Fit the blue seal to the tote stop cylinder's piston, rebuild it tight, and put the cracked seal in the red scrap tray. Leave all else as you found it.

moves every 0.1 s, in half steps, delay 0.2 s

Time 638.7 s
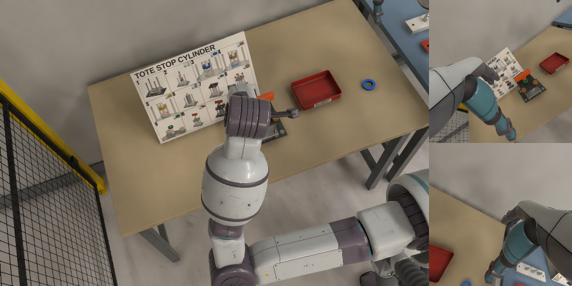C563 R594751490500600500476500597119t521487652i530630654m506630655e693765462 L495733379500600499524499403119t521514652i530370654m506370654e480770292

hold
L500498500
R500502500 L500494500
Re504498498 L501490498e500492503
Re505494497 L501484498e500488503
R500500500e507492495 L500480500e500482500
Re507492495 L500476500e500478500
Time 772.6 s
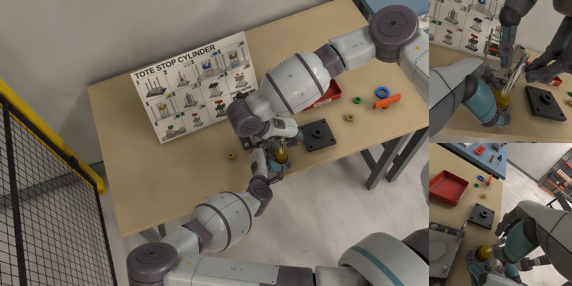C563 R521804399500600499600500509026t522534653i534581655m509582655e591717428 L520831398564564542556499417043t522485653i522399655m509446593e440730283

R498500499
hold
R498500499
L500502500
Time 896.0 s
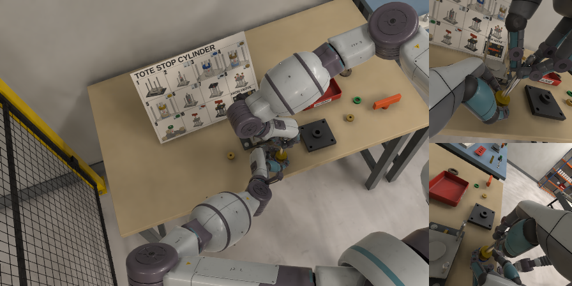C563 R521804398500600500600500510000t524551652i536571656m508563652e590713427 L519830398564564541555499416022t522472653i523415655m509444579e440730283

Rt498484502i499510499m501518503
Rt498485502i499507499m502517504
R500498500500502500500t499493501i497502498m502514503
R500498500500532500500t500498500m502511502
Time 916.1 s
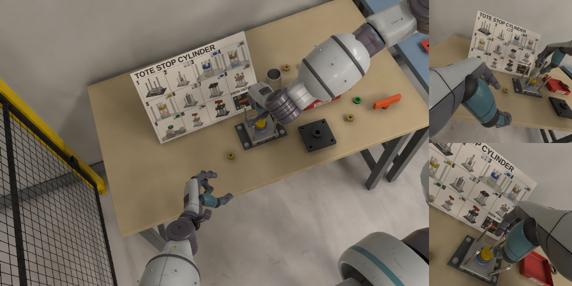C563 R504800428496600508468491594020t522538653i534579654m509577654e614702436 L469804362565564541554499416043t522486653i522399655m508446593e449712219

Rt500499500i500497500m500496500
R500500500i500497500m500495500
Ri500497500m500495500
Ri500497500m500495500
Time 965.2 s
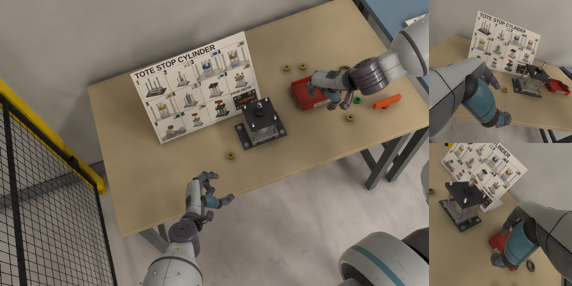C563 R561800433499600501427499568030t521523653i521594655m509554593e687704435 L471804361564564542555499417042t521485653i521399654m508446593e449714218

R586562508498478499500t501500500i500498500m500500499e596554458
R577568507498476499500t501505499i501495499m500500497e585556458
R568576505498478499500t500502500i500499500m499500500
R550578504500480500500t499503500i500497500m499500500
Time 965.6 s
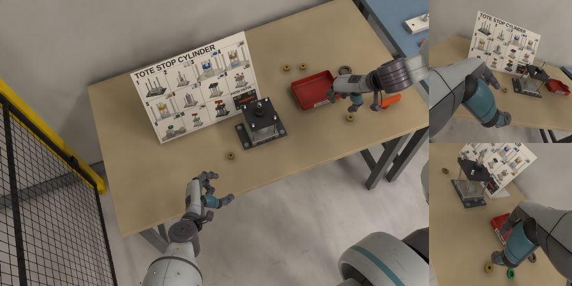C563 R579813435500600500416500555026t522525653i522590654m509554592e708716427 L470804361564564542555499417042t521485653i521399654m508446593e449714218

R530572502500482500500t499499501i499502501m500500501e521538487
R514546502e509530493
Rt500499500e503514497
R499498502500500500500
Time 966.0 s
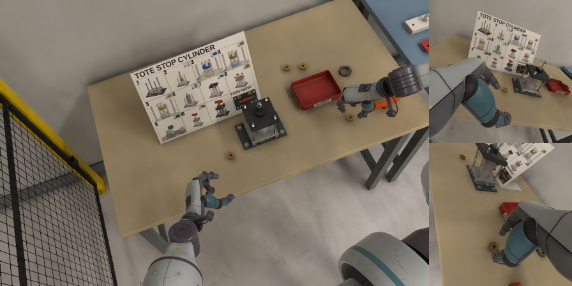C563 R586827435500600500410500544025t521526653i522590655m509554592e714723423 L470804361564564542555499417042t521485653i521399654m508446593e449714218

hold
hold
R500514500
R500528500
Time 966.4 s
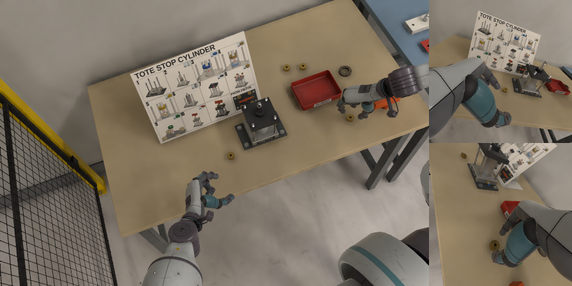C563 R586827436500600500410500544026t521526653i522590655m509554592e714723423 L470804361564564542555499417042t521485653i521399654m508446593e449714218

R500530500
R500522500
R500512500
hold
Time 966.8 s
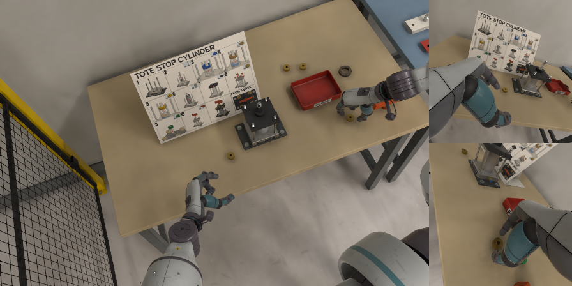C563 R586833436501600500410501544026t521526653i522590655m509554592e712726424 L470804361564564542555499417042t521485653i521399654m508446593e449714218

hold
R500502500t500502500i500496499
Rt500505500i501492500
R500502500t500508500i501490500
Rt500510500i501489500
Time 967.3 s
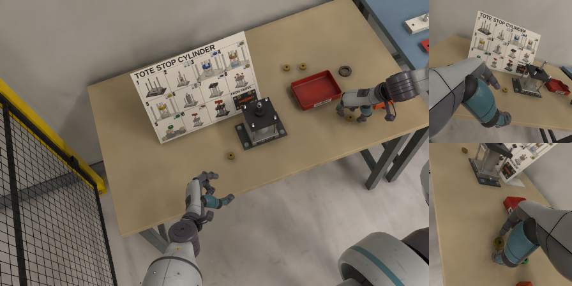C563 R586833435500600500410500544024t521527653i522588655m509554592e712726424 L470804361564564542555499417042t521485653i521399654m508446593e449714218

Rt500511500i501494500
Rt500509500i501494500
Rt501500499i501496499
Rt501503498i501490497m500500497
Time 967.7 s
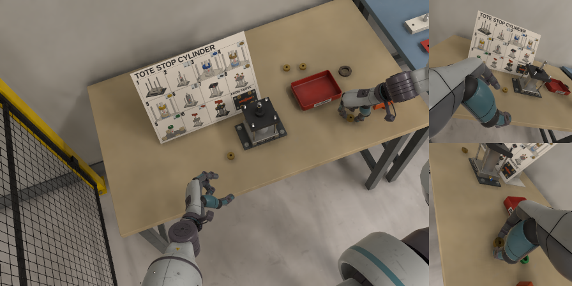C563 R586833435500600500410500544009t521537654i523579656m509554592e712726424 L470804361564564542555499417042t521485653i521399654m508446593e449714218

R499496502t501508497i502487496m500499496
R497488501t501511497m500500496
R498482499t501512497i502489497m500500496
R501482498m500500496
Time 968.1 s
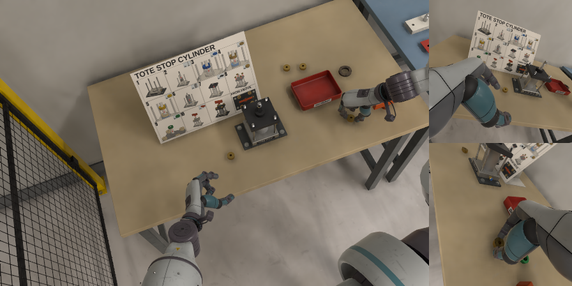C563 R586832436500600500410500544009t522535653i524576655m509554589e712726424 L470804361564564542555499417042t521485653i521399654m508446593e449714218

R500480500m500500496
R497478501m500500496
R491470501
R484460502m500500496e491480505
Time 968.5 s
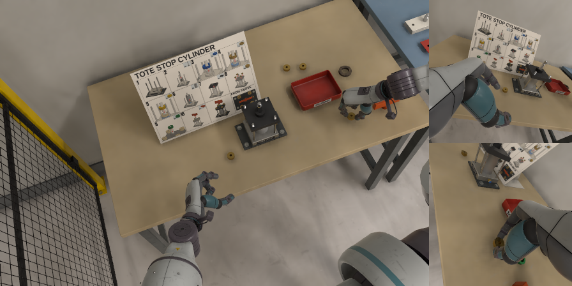C563 R586829436500600500410500544009t522535653i524577655m509554584e714724423 L470804361564564542555499417042t521485653i521399654m508446593e449714218

R466446503e481470514
R448438504e462470523
R430436505m500502499e443468532
R416440508
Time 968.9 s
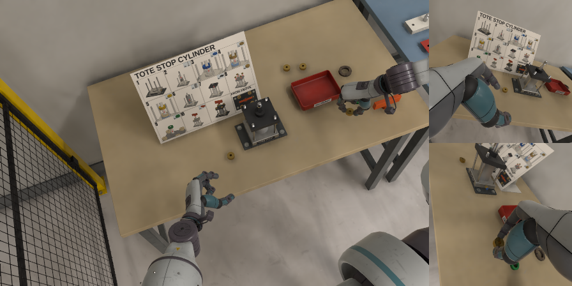C563 R581819436500600500410500544009t522535653i524577655m509554580e709719426 L471804361564564542555499417042t521485653i521399654m508446593e449714218

R407444510
R405450509
R405454509e410470533
R403456509e407468530
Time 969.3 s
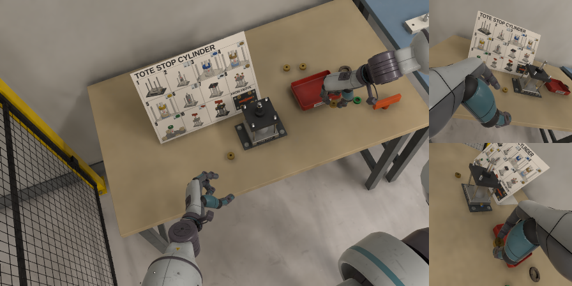C563 R563807438501600500410501544010t522535653i524577655m509556579e693713434 L470804361564564542555499417042t521485653i521399654m508446593e449714218

R400458510e407472525
R400466510e408480522
R398468511e403482518
R398474509e405488514
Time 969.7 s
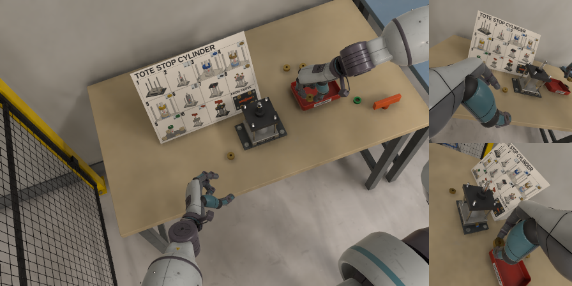C563 R542798439501600499410501544010t522535653i524577655m509556579e672707439 L470804361564564542555499417042t521485653i521399654m508446593e449714218

R400480510e405490509
R405488508e411494505
R424502505e425506503
R449518502e447512501
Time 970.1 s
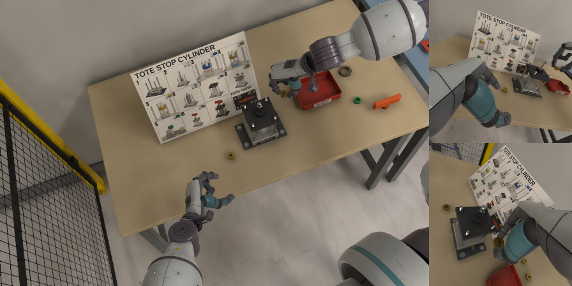C563 R520793441501600499410501544010t522535653i524577655m509556579e651705441 L470804361564564542555499417042t521485653i521399654m508446593e449714218

R477518503
hold
hold
hold
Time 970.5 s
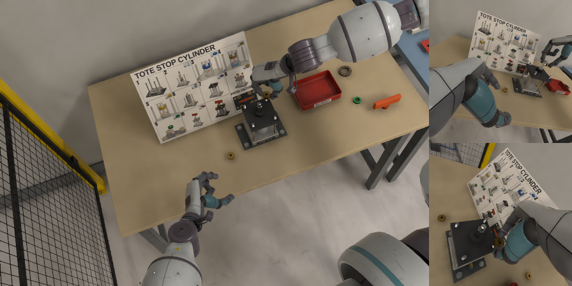C563 R510795442501600500410501544010t522535653i524577655m509556579e644706441 L470804361564564542555499417042t521485653i521399654m508446593e449714218

hold
hold
hold
R500502500
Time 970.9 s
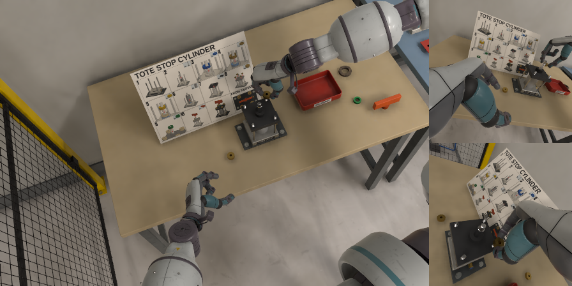C563 R510795442500600500410500544010t522535653i524577655m509556579e644707441 L470804361564564542555499417042t521485653i521399654m508446593e449714218

hold
R500500500
hold
hold
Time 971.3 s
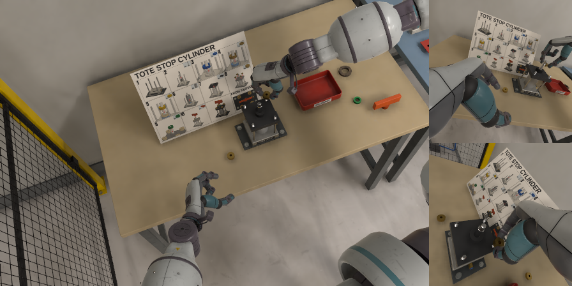C563 R510795442500600500410500544010t522535653i524577655m509556579e644707441 L470804361564564542555499417042t521485653i521399654m508446593e449714218

R498500499
R496502500t502511498m500500499
R497506501
R500510500
R500510500
R500508500
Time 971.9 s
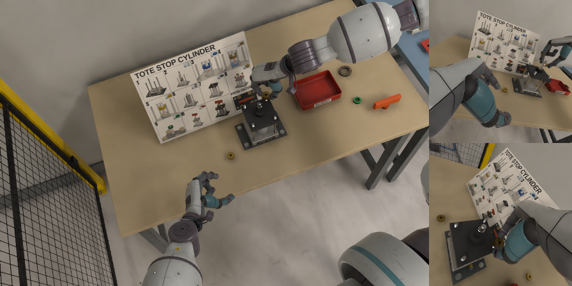C563 R510796442500600500410500544010t522535653i524577655m509556578e643708442 L470804361564564542555499417042t521485653i521399654m508446593e449714218

R500506500
hold
hold
hold
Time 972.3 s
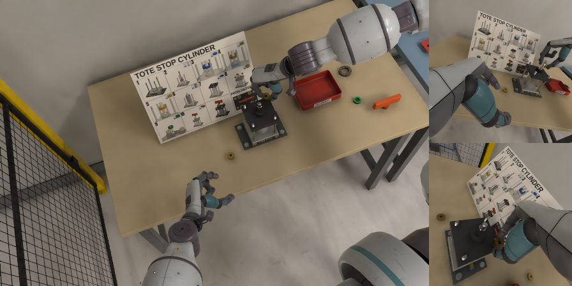C563 R510798442500600500410500544010t522535653i524577655m509556578e643708442 L470804361564564542555499417042t521485653i521399654m508446593e449714218

R500506500
R500512500
R500512500
hold
